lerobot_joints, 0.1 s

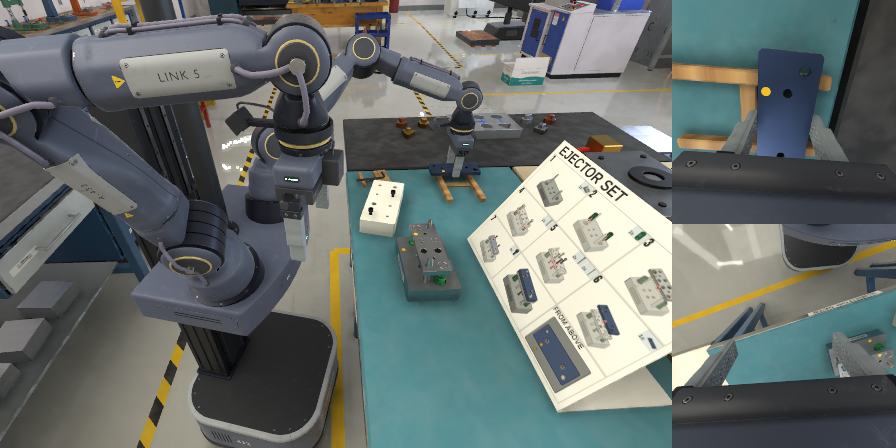R joints -18 -10 -1 103 -19 93 17, 303 -241 280, 0 0 -100, 0 100 0, 110. L joints 33 46 27 64 -40 73 12, 561 417 38, -1 0 -100, -24 97 0, 58. Torso joints 479. Base. Camera 433 -616 589, -19 76 -62, 97 22 -2
{"right_j1.pos": -17.9, "right_j2.pos": -10.2, "right_j3.pos": -0.9, "right_j4.pos": 102.9, "right_j5.pos": -19.3, "right_j6.pos": 93.4, "right_j7.pos": 17.0, "right_grip.pos": 100, "left_j1.pos": 33.0, "left_j2.pos": 45.6, "left_j3.pos": 26.8, "left_j4.pos": 64.5, "left_j5.pos": -40.3, "left_j6.pos": 72.6, "left_j7.pos": 11.7, "left_grip.pos": 52, "t1.pos": 479.0, "forward.pos": 0.0, "left.pos": 0.0, "turn_left.pos": 0.0}

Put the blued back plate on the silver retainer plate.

{"right_j1.pos": -17.9, "right_j2.pos": -10.4, "right_j3.pos": -0.9, "right_j4.pos": 103.0, "right_j5.pos": -19.3, "right_j6.pos": 93.3, "right_j7.pos": 17.0, "right_grip.pos": 100, "left_j1.pos": 30.3, "left_j2.pos": 40.9, "left_j3.pos": 28.5, "left_j4.pos": 67.1, "left_j5.pos": -39.6, "left_j6.pos": 75.8, "left_j7.pos": 9.3, "left_grip.pos": 43, "t1.pos": 479.6, "forward.pos": 0.0, "left.pos": 0.0, "turn_left.pos": 0.0}
